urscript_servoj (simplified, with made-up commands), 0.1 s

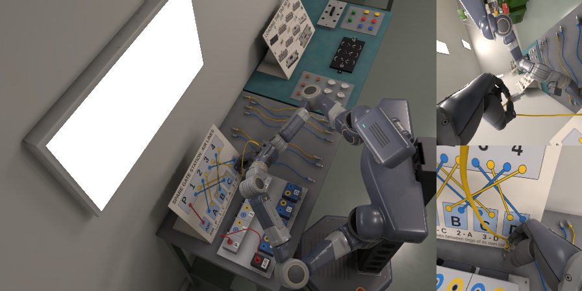R joints 49 73 -96 106 34 -63 106, 546 -120 43, 20 45 -87, 89 -45 -3, 9, tips 15 30 124, 15 64 125, 7 44 74, -10 40 66, -22 39 59. L joints 34 97 -65 85 -34 60 62, 456 -61 364, 45 -79 -42, 85 52 -8, 0, tips 17 -35 107, 19 -55 108, 7 -45 63, -10 -43 56, -22 -42 51. Torso joints 544. Base. Camera 369 759 1633, 16 -53 -83, -98 -14 -11
right: servoj([0.8514, 1.2763, -1.6767, 1.8557, 0.5961, -1.1044, 1.8445])
right: rq_move(232)
right: set_thumb([0.015, 0.030, 0.124])
right: set_index([0.015, 0.064, 0.125])
right: set_middle([0.007, 0.044, 0.074])
right: set_ring([-0.010, 0.040, 0.066])
right: set_little([-0.022, 0.039, 0.059])
left: servoj([0.5849, 1.6879, -1.1394, 1.4899, -0.5899, 1.0542, 1.0764])
left: rq_move(255)
left: set_thumb([0.017, -0.035, 0.107])
left: set_index([0.019, -0.055, 0.108])
left: set_middle([0.007, -0.045, 0.063])
left: set_ring([-0.010, -0.043, 0.056])
left: set_little([-0.022, -0.042, 0.051])
set_torso([0.544])
set_base([0.000, 0.000, 0.0000])

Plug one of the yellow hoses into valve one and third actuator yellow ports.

right: servoj([0.8522, 1.2758, -1.6769, 1.8553, 0.5964, -1.1025, 1.8439])
right: rq_move(231)
right: set_index([0.015, 0.064, 0.126])
right: set_middle([0.007, 0.044, 0.073])
right: set_ring([-0.010, 0.040, 0.065])
right: set_little([-0.021, 0.039, 0.059])
left: rq_move(253)
left: set_thumb([0.018, -0.043, 0.103])
left: set_index([0.020, -0.048, 0.104])
left: set_ring([-0.011, -0.043, 0.056])
left: set_little([-0.021, -0.041, 0.051])
set_base([0.000, 0.000, -0.0002])
